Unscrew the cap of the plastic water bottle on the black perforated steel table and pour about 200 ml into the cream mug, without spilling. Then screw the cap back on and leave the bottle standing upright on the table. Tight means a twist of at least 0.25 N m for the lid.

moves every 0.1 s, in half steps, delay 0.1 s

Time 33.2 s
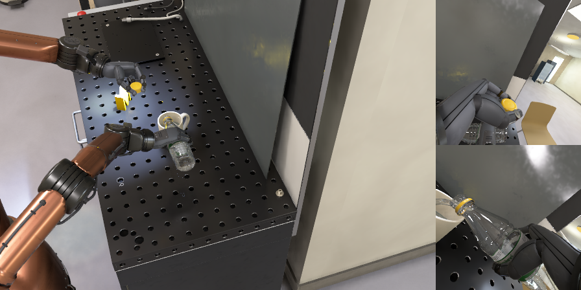C549 R471787499547587518583450526032t512511603i521559605m502553606r490560602e416726415 L449723490551529419416500446008t515478604i514454604m505461551r492463546e333692493

R500494500
R500496500498500499500
Lt500473489
hold
hold
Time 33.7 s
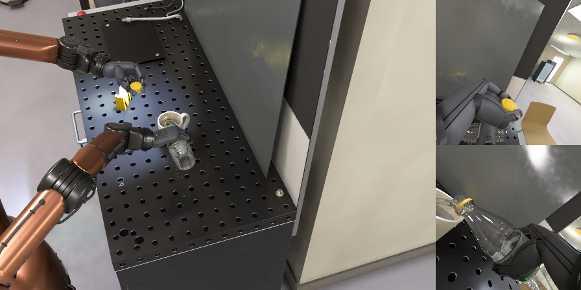C549 R471786499548587516582450527032t512511603i521559605m502553606r490560602e416725415 L449723490551529419416500446008t515478603i514454604m505461551r492463546e333692493

hold
hold
hold
hold
hold
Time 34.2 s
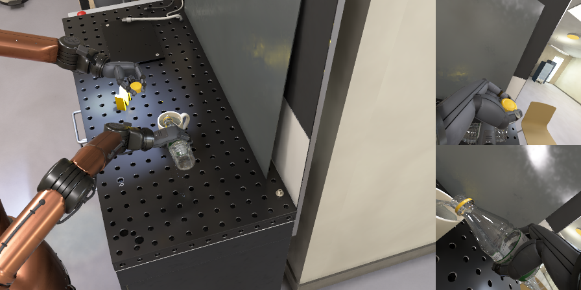C549 R471786499547587516582450527032t512511603i521559605m502553606r490560602e416725415 L449723490551529419416500446008t515478603i514454604m505461551r492463546e333692493

hold
R498498499502500501500
R498500499
R501502498502500501500
R501502498502500501500
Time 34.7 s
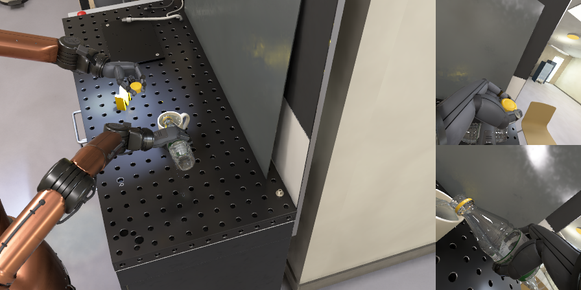C549 R471786499547587517582450527032t512511603i521559605m502553606r490560602e416725415 L449723490551529419416500446008t515478603i514454604m505461551r492463546e333692493

R500500500504500502500
R498500499504500502500
R498506499506500502500 Lt499473489
R500512500512500503500
R500518500517500505500
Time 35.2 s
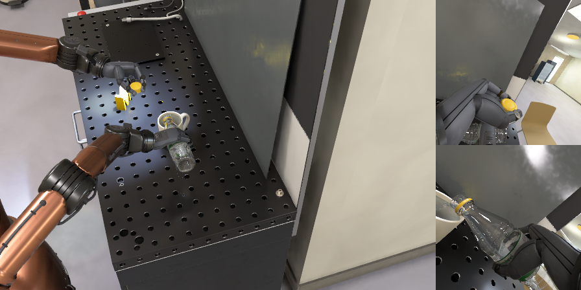C549 R471788499546586521583450525032t512511603i521559605m502553606r490560602e417725415 L449723490551529419416500446008t514478603i514454604m505461551r492463546e333692493

R498520499521500507500e517510490
R497520501523500507500
R499520502523500507500
R498514504521500507500
R498508504521500507500
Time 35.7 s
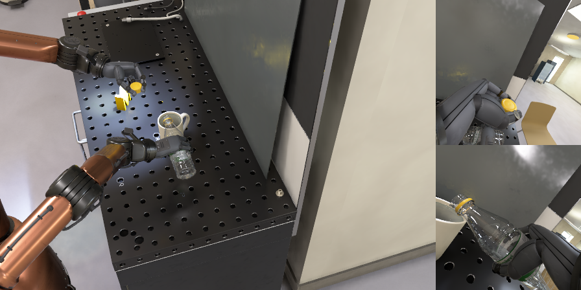C549 R471793500540583538586452515032t512511603i521559605m502553606r490560602e420728413 L449723490551529419416500446009t513479603i514454604m505461551r492463546e333692493

R498504504519500506500
R497502503516500504500
R497500501
R500498500502500501500
R500498500
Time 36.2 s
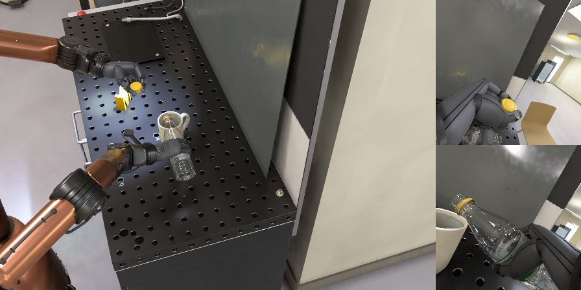C549 R470794501537579548588453508032t512511603i521559605m502553606r490560602e422730411 L449723490551529419416500446009t513479603i514454604m505461551r492463546e333692493

hold
hold
hold
hold
hold
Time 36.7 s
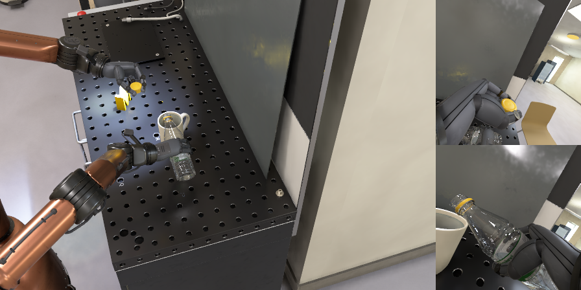C549 R470794501537579548588454508032t512511603i521559605m502553606r490560602e422730411 L449723490551529419416500446009t513479603i514454604m505461551r492463546e333692493

hold
hold
hold
hold
R502494496502500501500 L497496507
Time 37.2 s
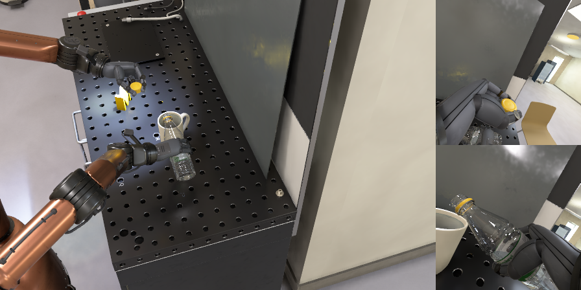C549 R470794501537579548588454508032t512511603i521559605m502553606r490560602e422730411 L449723490551529419416500446009t513479603i514454604m505461551r492463546e333692493

R506490492506498502500 L494492519500498500500
R514482488511498505500 L489488537500494500500
R520476482518498508500 L485484552500490500500
R524468478524498510500 L482478568500486500500
R529460473527496513500 L480472580500484500500
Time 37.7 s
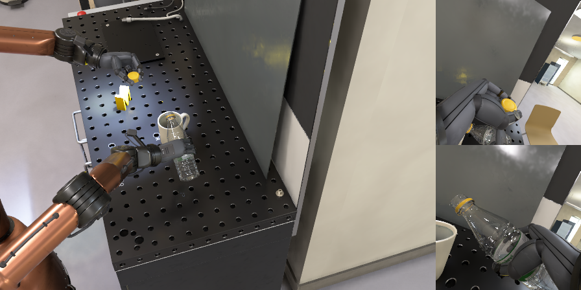C549 R474790499533575557590457505032t512511603i521559605m502553606r490560602e425727407 L446721500556529422419500442009t513479603i514454604m505461551r492463546e332691491

R534456471533496514500 L478470588500484500500
R536454470537496515500 L477470592500484500500
R535456473537496515500 L477470592500484500500
R535456473537496515500 L478472590500482500500
R534458475538496518500 L478472588499482497500
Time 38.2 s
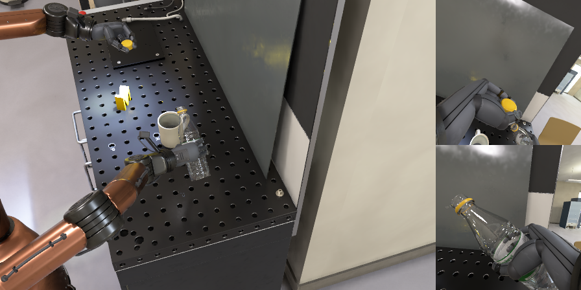C549 R482778492521557579595470496032t512511603i521559605m502553606r490560602e435723392 L440713524567530432428500430009t513478603i514454604m505461551r492463546e332690491

R533460477539494516500 L477472586499484497500
R533464479539494516500 L480476574500486500500
R532468481539496516500 L484480558500488500500
R532468481541496517500 L489484541500492500500
R529472482539494516500e526558454 L494490526500496500500
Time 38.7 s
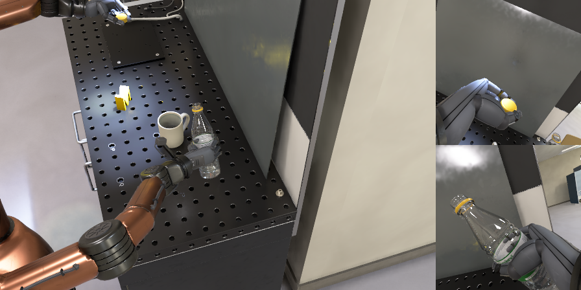C549 R491767487510527596599488493032t512511603i521559605m502553606r490560602e443729378 L435707544575529441438500421009t513478603i514454604m505461551r492463546e334694494

R528476484537496515500 L497496512
R526480485533496514500 L498498504500498500500
R521484487528496512500
R515488489522498509500
R509492493515500506500
